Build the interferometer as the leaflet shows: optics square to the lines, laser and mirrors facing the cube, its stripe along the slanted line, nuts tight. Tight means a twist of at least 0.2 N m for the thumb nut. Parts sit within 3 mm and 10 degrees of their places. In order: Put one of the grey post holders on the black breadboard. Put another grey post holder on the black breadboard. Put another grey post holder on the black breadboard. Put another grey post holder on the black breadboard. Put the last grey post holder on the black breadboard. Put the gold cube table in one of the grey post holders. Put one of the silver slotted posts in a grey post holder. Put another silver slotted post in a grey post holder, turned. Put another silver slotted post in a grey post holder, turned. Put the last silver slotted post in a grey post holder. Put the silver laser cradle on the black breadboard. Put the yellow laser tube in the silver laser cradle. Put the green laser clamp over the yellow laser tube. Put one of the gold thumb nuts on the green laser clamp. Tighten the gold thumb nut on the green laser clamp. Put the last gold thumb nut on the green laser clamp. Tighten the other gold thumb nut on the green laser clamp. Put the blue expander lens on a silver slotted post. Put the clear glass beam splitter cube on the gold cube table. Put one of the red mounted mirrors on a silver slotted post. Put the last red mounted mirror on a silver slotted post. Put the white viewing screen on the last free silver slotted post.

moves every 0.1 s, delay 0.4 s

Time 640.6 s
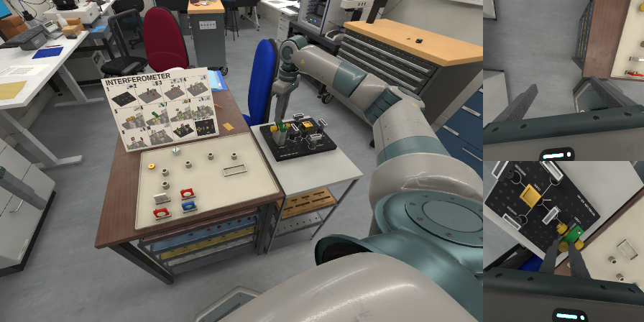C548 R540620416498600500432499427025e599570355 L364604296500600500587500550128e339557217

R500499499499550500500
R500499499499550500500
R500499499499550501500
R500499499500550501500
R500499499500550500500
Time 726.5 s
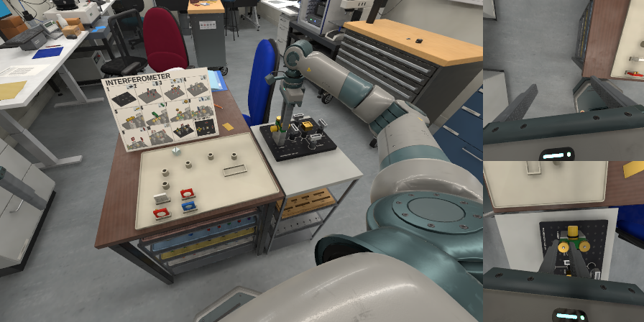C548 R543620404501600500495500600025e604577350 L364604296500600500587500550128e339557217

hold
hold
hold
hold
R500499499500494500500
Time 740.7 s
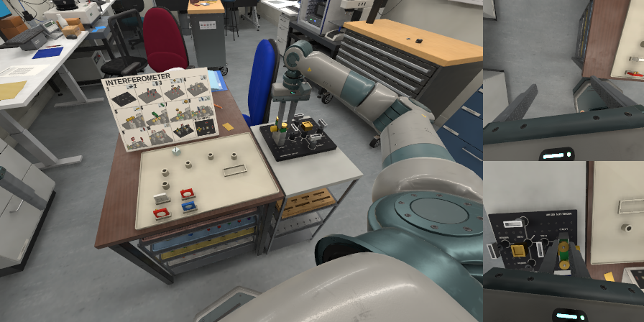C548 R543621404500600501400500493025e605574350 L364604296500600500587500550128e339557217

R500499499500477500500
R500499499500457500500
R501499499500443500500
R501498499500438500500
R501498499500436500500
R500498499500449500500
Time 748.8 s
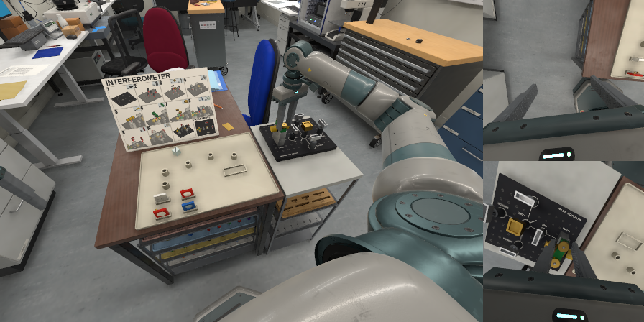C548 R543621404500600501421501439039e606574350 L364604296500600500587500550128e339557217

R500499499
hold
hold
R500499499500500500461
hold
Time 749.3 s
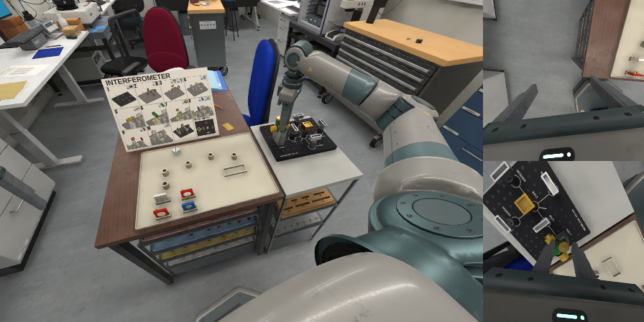C548 R543621404500600501453501412039e606573350 L364604296500600500587500550128e339557217

hold
hold
hold
R500499499
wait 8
R500499499501502500500
R500499499501506500500
R500499499501510500500
R500499499500513500500
R500499499500514500500
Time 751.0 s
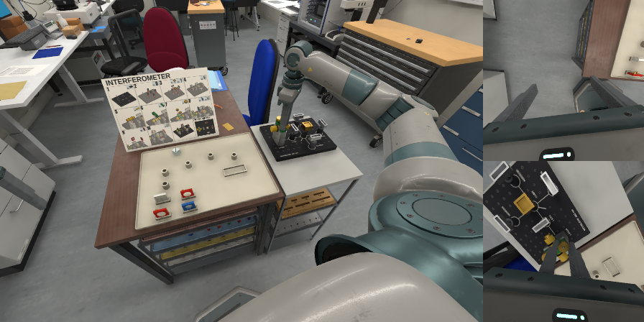C548 R543621404500600500453500412024e606573350 L364604296500600500587500550128e339557217

R500499499500512500500
R500499499500510500500
R500499499501507500500
R500499499501506500500
R500499499500506500500
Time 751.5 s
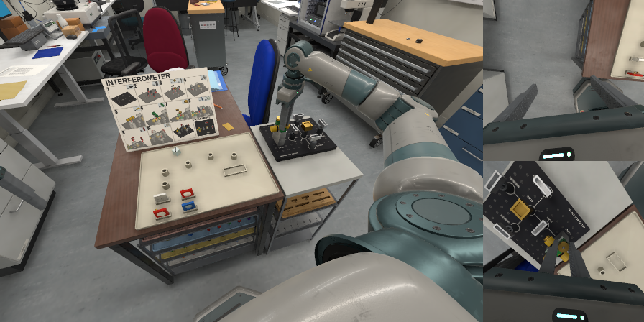C548 R543621404500600501441500419024e606573350 L364604296500600500587500550128e339557217

R500499499500506500500
R500499499500506500500
R500499499500506500500
R500499499500500500500
hold
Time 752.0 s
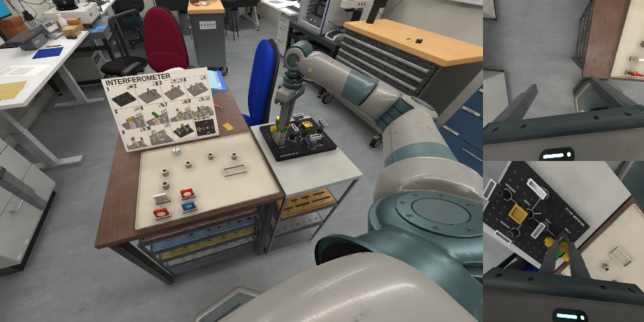C548 R543621404500600501433501426024e606573350 L364604296500600500587500550128e339557217

hold
hold
hold
R500499499500500500515
hold
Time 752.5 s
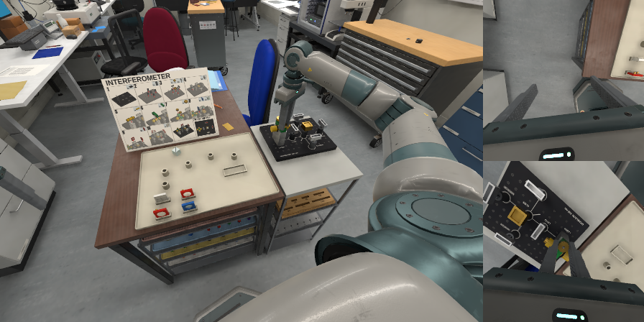C548 R543621404500600500432500427025e606573350 L364604296500600500587500550128e339557217

hold
hold
R500499499500496500500
R500499499500483500500
R501499499500472500500
R501499499500475500500
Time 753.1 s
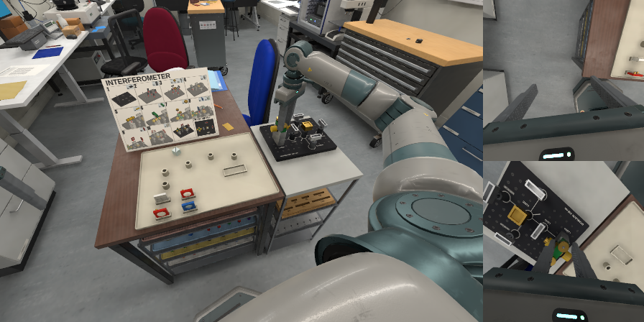C548 R543621404500600500432500427039e606573350 L364604296500600500587500550128e339557217

hold
hold
hold
hold
R500498499500500500460
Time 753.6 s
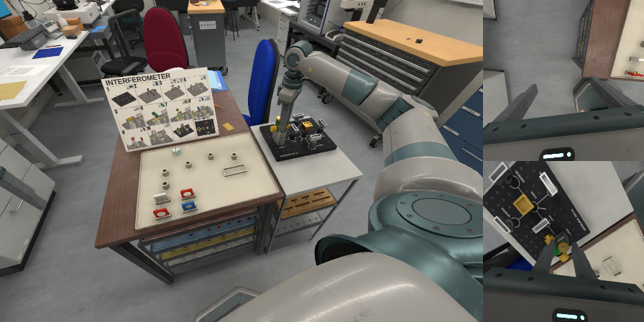C548 R543621404500600500453500412039e606573350 L364604296500600500587500550128e339557217

hold
hold
hold
hold
hold
hold
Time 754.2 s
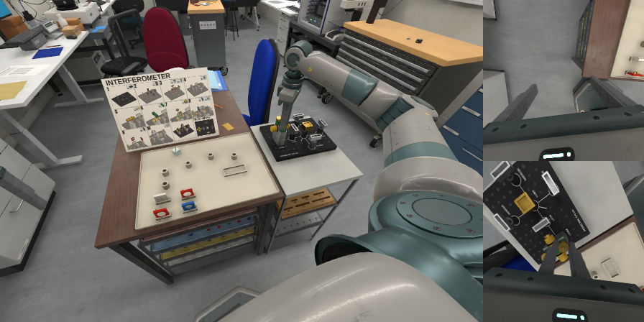C548 R543621404500600500455500411025e606573350 L364604296500600500587500550128e339557217

R500499499
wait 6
R500499499501501500500
R500499499501505500500
R500499499501509500500
R500499499500513500500
R501499499500514500500
R500499499500514500500
R500499499500514500500
R500499499500514500500
R500499499500512500500
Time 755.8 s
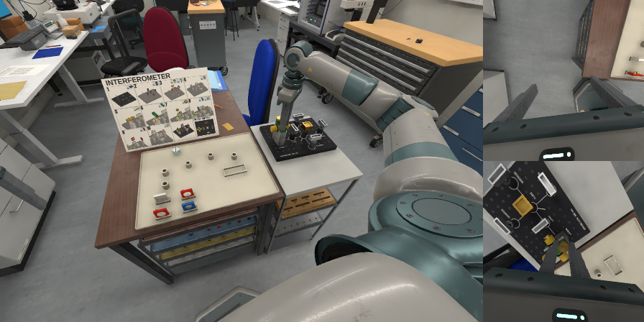C548 R543621404500600501448501415024e606573350 L364604296500600500587500550128e339557217

R500499499500500500500
hold
hold
hold
hold
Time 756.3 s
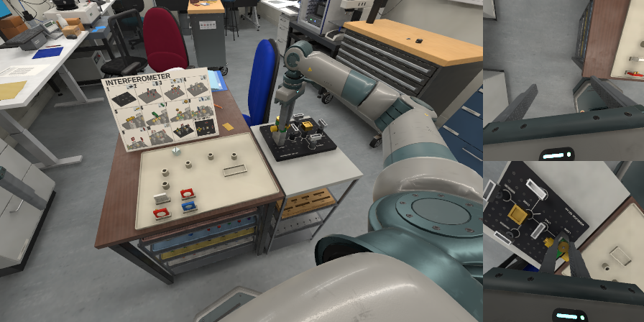C548 R543621404500600500433500426024e606573350 L364604296500600500587500550128e339557217

R500499499500500500515
hold
hold
hold
hold
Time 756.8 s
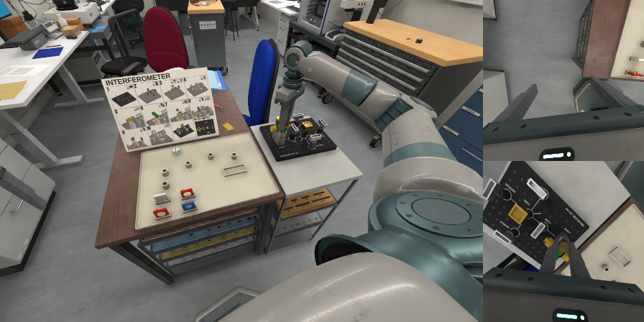C548 R543621404500600500435500424024e606573350 L364604296500600500587500550128e339557217

R500491499e499493502
R500482499e500485503
R499470498e498481505
R497465497500499500500e497477506
R492469492500493500500e496478506
R487478487500487500500e496482505
R481489481500482500500e494490505
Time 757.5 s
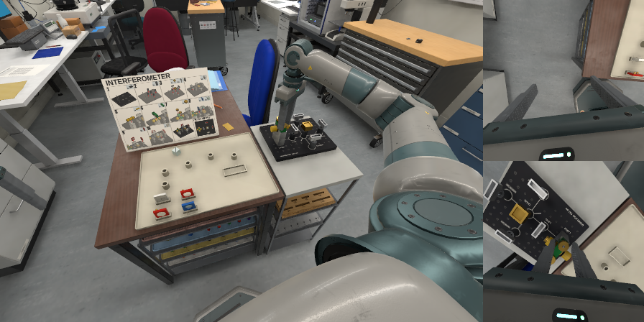C548 R543618404500600500435500424039e606569351 L364604296500600500587500550128e339557217

R478496478500479500500
R476500476500478500500
R475501475500478500500
R475501475499478500500
R474501475499478500500e488499507
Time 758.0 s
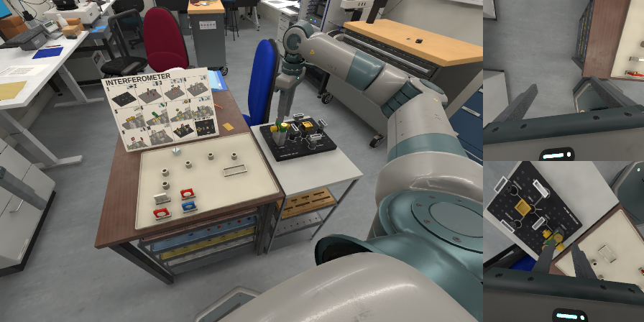C548 R539608401500600500444500417039e606563352 L364604296500600500587500550128e339557218

R474501476499479500500e489494507
R474501476500479501500e488494507
R475501476500478501500
R475501476500478501500
R476502476499478500500
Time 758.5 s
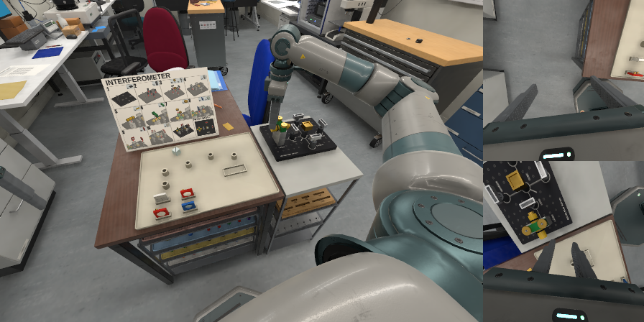C548 R528608391501600500475500403039e602563355 L364604296500600500587500550128e339557218

R475502476499478500500
R475503476499478500500e481499509
R474504476500479500503e481495509
R475505476500479500500e480494509
R475506476500478500500
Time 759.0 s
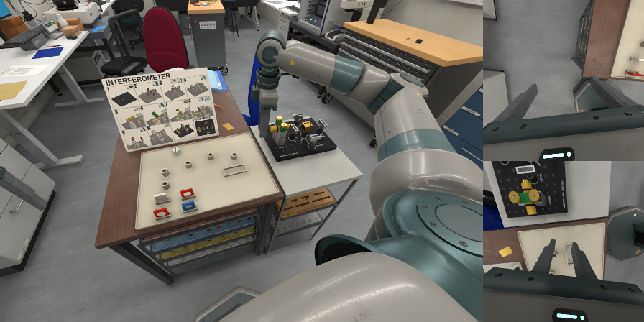C548 R517609381500600500507500400039e597562357 L364604296500600500587500550128e339557218

R475506475500478500500
R474506475500478500500
R474506475500478501500
R474506476499478501504
R475506476499479500500
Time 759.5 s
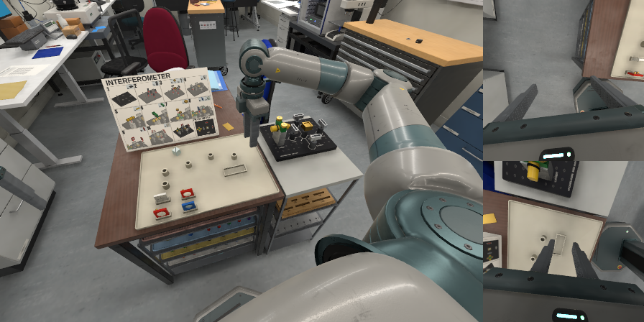C548 R506612371501600500538500408042e589561361 L364604296500600500587500550128e339557218

R475506475500479500500
R475506475500478500500
R475507475500478500500
R475507476500478500500
R475507476500478500503
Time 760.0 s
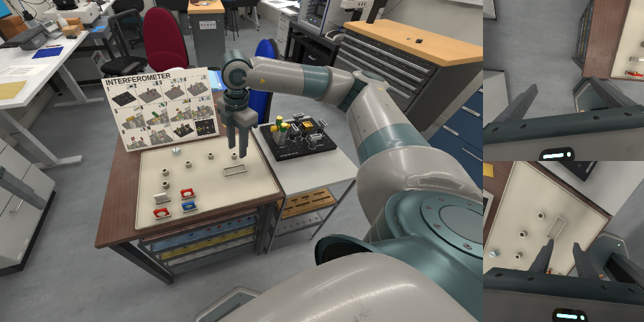C548 R495614361500600500566500425046e578564365 L364604296500600500587500550128e339557218

R475506476500478501500e470497504
R475506476499478500500e469491504
R474505476500479500500e468490504
R474506476500479500503e468497503
R474506476500478501500
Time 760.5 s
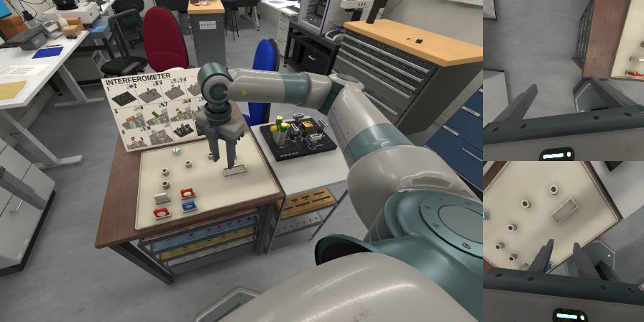C548 R484618350501600500587500451049e565566367 L364604296500600500587500550128e339557218

R475506476499478501500
R475505476499478500500
R476506475500478500503
R475505476500478500500
R476507476500479501500
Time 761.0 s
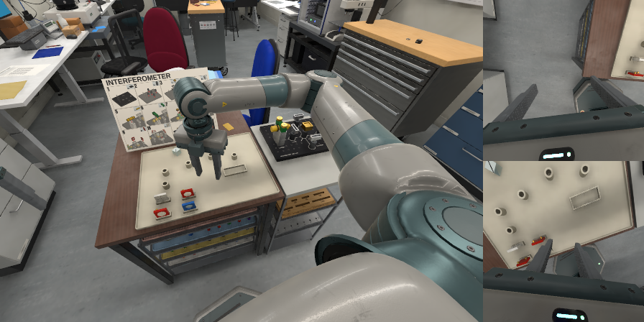C548 R472621340501600500598499481052e551564369 L364604296500600500587500550128e339557218

R479510478500481501500
R483516481500484501500
R489522487500489500500
R494526493
R499525498
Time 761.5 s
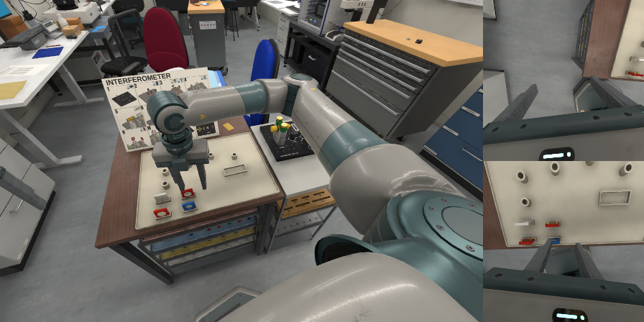C548 R460624329501600500599499517055e534567367 L364604296500600500587500550128e340557218

R501521499
R502512500
hold
hold
hold
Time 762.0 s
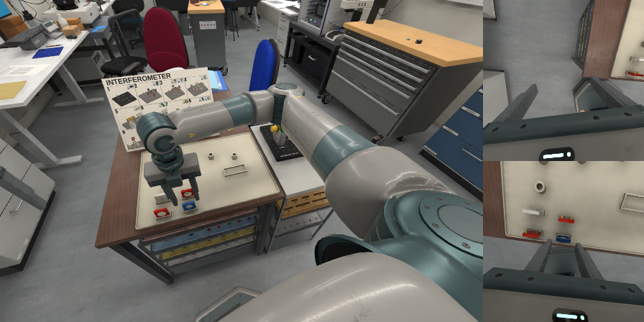C548 R456633325501600500596499529055e530572366 L364604296500600500587500550128e340557218

hold
hold
hold
R502500500
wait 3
R500501501
R499504502
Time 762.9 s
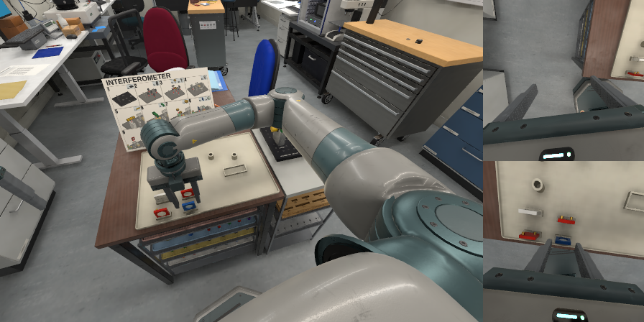C548 R457636325501600500596499529055e531574365 L364604296500600500587500550128e340557218

R499509502
R499512502
R500513501
R500512501
R501510500
R501507500
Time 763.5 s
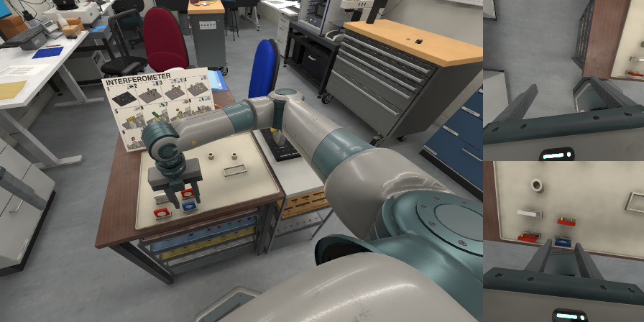C548 R456638326501600500596499529055e531575365 L364604296500600500587500550128e340557218

R501504500
hold
hold
hold
R501499500500500501460
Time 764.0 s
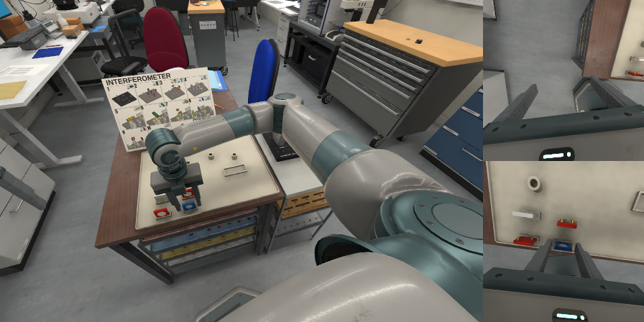C548 R456643326501600500596499529055e531578365 L364604296500600500587500550128e340557218

R501499500500500501460
R501499499500500500460
hold
hold
R501499500
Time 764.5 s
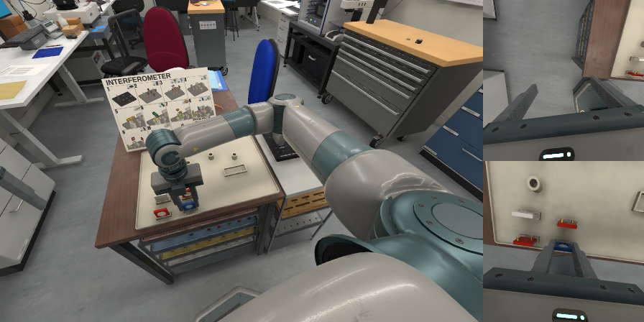C548 R456643326500600500596500529039e531579365 L364604296500600500587500550128e340557218

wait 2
R501491500
R501482500
R501469500
R502460500
R506454504500503500500
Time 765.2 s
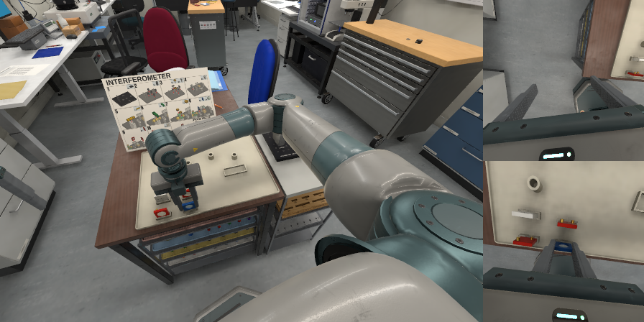C548 R456643326501600500596499529039e531579365 L364604296500600500587500550128e340557218

R513455510500506500500
R524463520500512500500
R534473529500517500500
R540481535499521500500
R543485537500522500500
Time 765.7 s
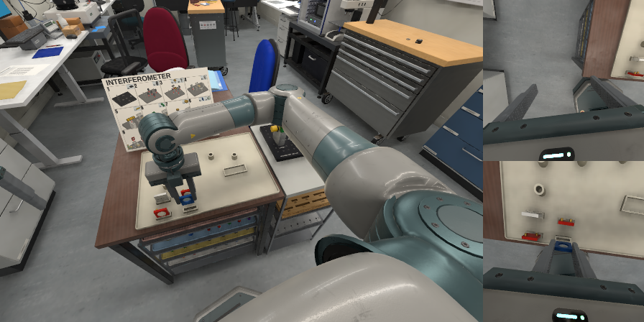C548 R456631327500600500596499528039e531571366 L364604296500600500587500550128e340557218

R544486538500522500500
R544486538500522500500
R544485538500523500500e554488496
R544486538500523499500
R545486538500523499500
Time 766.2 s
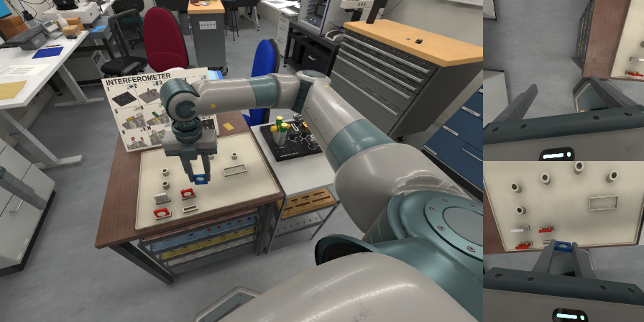C548 R469619339500600500600500504039e548564369 L364604296500600500587500550128e340557217

R545486537500522499500
R544485538501522500500
R544485538501522500500
R544485538500523500500
R544485538500523500500
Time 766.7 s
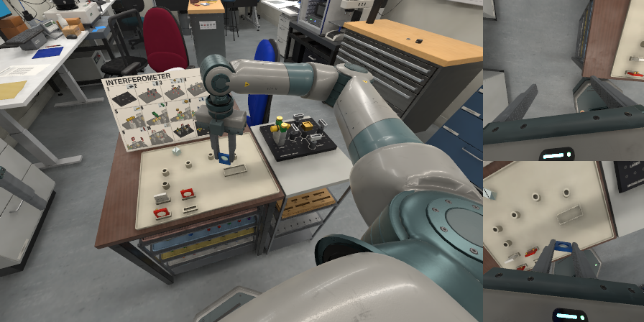C548 R488614355500600499596500471039e571560367 L364604296500600500587500550128e339557217

R543486538500523500500
R543487538501522500500
R544490538501520499500e528494487
R545492538501518499500e526494487
R547496537501517499500e524496487
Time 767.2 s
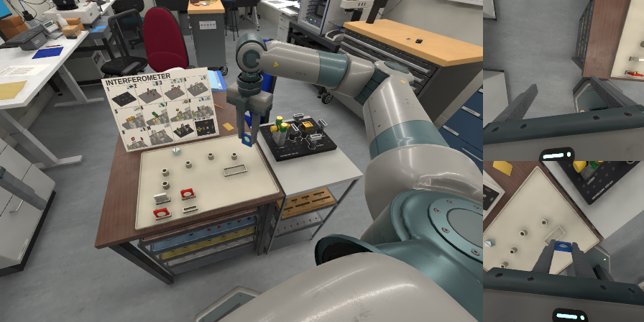C548 R508607373500600499578500438039e593556360 L364604296500600500587500550128e339557217

R547498537501516500500e521498488
R547499537500515500500e517499490
R547499537500515500500e515498491
R548499537501515499500
R547500537501515499500
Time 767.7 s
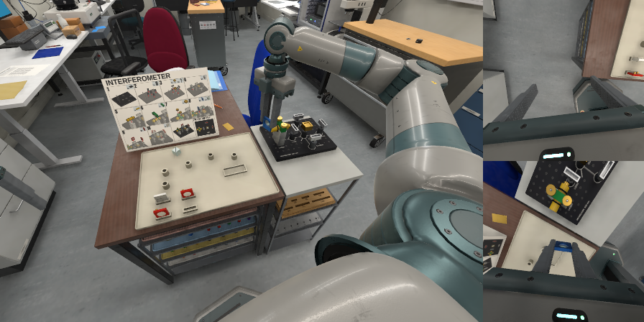C548 R527604390500600500557500418039e604554354 L364604296500600500587500550128e339557217

R546502536501515499500
R542506534501514500500
R531517526501510500500
R520529516
R509536507501502499500
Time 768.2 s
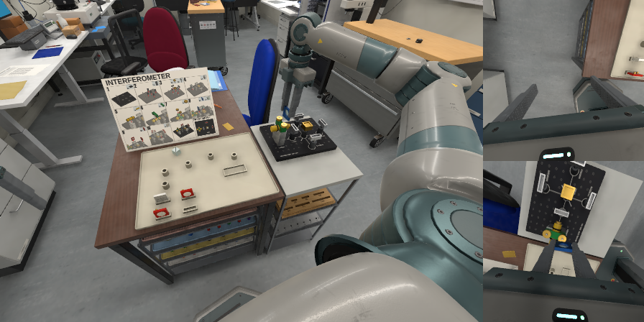C548 R546604405500600499540499408039e609553350 L364604296500600500587500550128e339557217

R503536502
R500529499
R500522498
R500512498
hold
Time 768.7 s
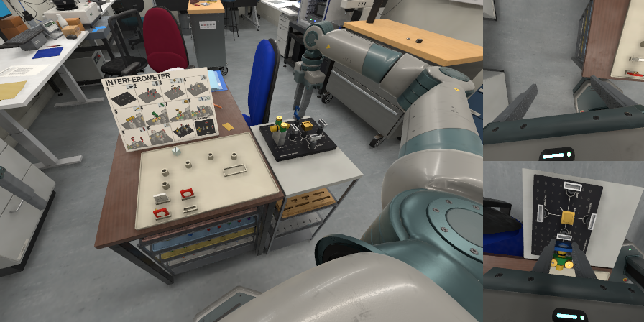C548 R558613415500600499527499404039e611556349 L364604296500600500587500550128e339557217

R499500498
hold
hold
hold
hold
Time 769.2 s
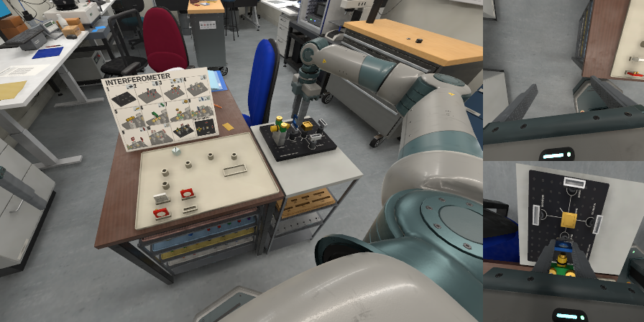C548 R558622416500600500527500404039e612559348 L364604296500600500587500550128e339557217

hold
hold
R499498499
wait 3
R499499498
hold
R500499498
R501499498
R501500497
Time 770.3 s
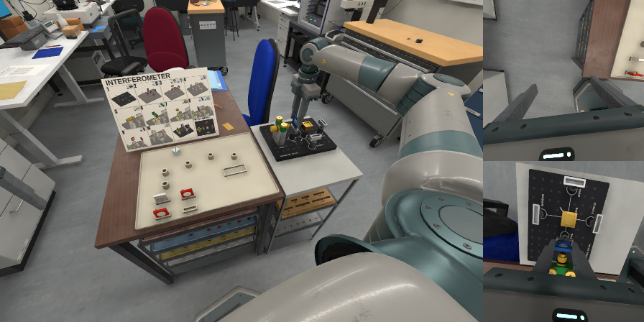C548 R558622415500600500527500404039e611559349 L364604296500600500587500550128e339557217

hold
R500501497
R500501497
R500501498
R501501498
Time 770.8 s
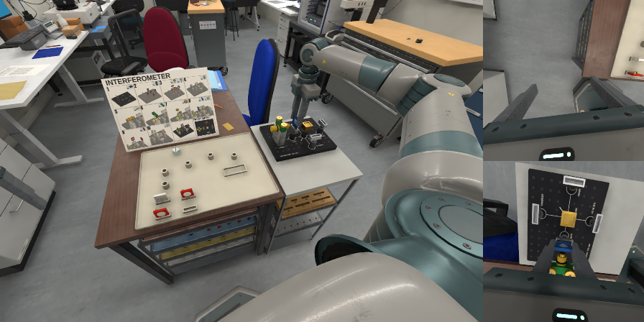C548 R558622415500600500527500404039e612559348 L364604296500600500587500550128e339557217

R501501499
R500502499
R500502499
hold
R499501499
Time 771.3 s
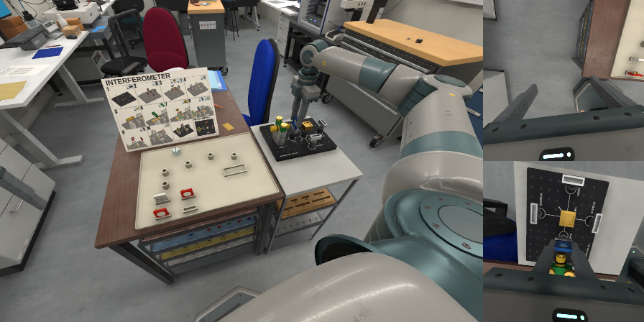C548 R558623414500600500527500404039e612559348 L364604296500600500587500550128e339557217

R499501499
R500502499
R500502499
hold
R500501499
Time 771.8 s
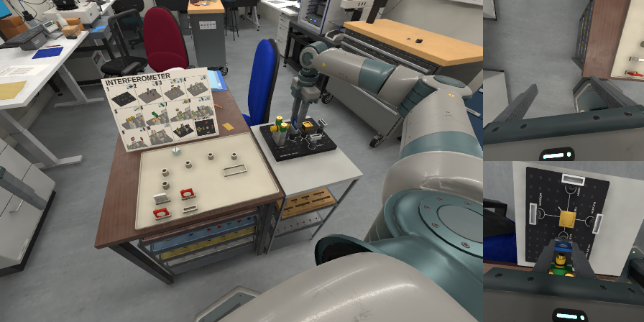C548 R558624414500600500527500404039e612559348 L364604296500600500587500550128e339557217

R500501499
R500501499
hold
R500500498
R500500498
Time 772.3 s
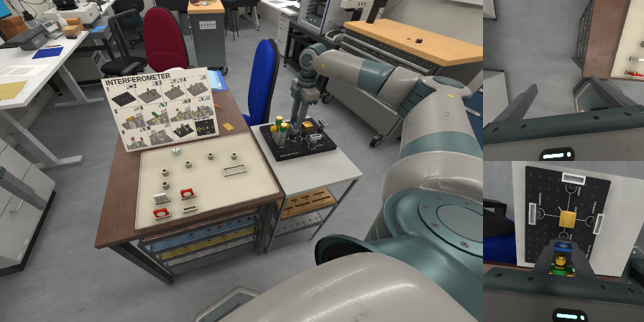C548 R558625414500600500527500404039e612560348 L364604296500600500587500550128e339557217

hold
hold
R500499499
hold
hold
